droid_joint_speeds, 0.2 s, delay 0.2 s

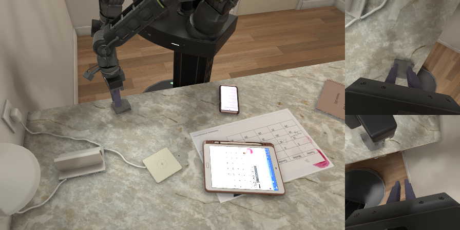R joints -19 20 5 129 -53 50 21, 425 -138 137, 18 -25 -95, 65 -70 31, 14. L joints -8 55 17 90 -43 53 19, 530 1 45, 0 0 -100, -53 -85 0, 28. Torso joints 532. Camera 1011 530 774, -56 -32 -76, -51 86 2

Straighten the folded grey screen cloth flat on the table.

[0.00, 0.00, 0.00, 0.00, 0.00, 0.00, 0.00, 0.87, 0.01, 0.01, -0.02, 0.05, -0.03, -0.06, 0.00, 0.75, 0.000]
